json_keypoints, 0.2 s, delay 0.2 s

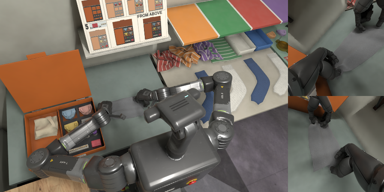R 423 -44 816, 4 4 -100, 78 63 5, 19, tips 15 22 124, 16 69 125, 6 44 74, -9 40 66, -21 39 59. L 423 154 817, 8 -3 -100, -94 33 -8, 25, tips 15 -27 124, 21 -67 126, 4 -67 125, -13 -67 121, -28 -70 109. Base. Camera -114 215 1901, 46 -23 -86, -34 -94 7
{"right": {"points": [418.3, -48.4, 936.0, 407.8, -56.4, 815.1, 438.4, -31.6, 817.3], "thumb": [15.2, 22.1, 123.6], "index": [15.6, 69.2, 124.8], "middle": [5.8, 43.9, 74.0], "ring": [-9.5, 40.2, 65.8], "little": [-20.9, 39.5, 59.4]}, "left": {"points": [414.4, 157.0, 936.5, 402.6, 161.1, 815.1, 444.4, 146.3, 818.7], "thumb": [14.7, -27.5, 124.1], "index": [20.6, -67.2, 125.7], "middle": [3.9, -66.7, 124.9], "ring": [-12.6, -67.3, 121.4], "little": [-27.6, -69.5, 109.1]}, "base": [0.0, 0.0, 0.000]}

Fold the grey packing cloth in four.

{"right": {"points": [424.7, -47.5, 935.7, 409.6, -56.3, 814.7, 449.7, -32.9, 817.0], "thumb": [14.8, 17.4, 124.1], "index": [15.2, 76.2, 125.4], "middle": [5.9, 43.9, 74.2], "ring": [-10.0, 40.2, 65.3], "little": [-20.9, 38.5, 59.3]}, "left": {"points": [415.7, 156.9, 933.7, 398.6, 162.2, 811.9, 451.3, 145.4, 816.4], "thumb": [15.2, -19.3, 125.1], "index": [20.6, -69.3, 125.7], "middle": [3.9, -69.7, 125.9], "ring": [-12.6, -70.3, 121.4], "little": [-27.6, -72.0, 109.1]}, "base": [0.1, 0.0, 0.000]}
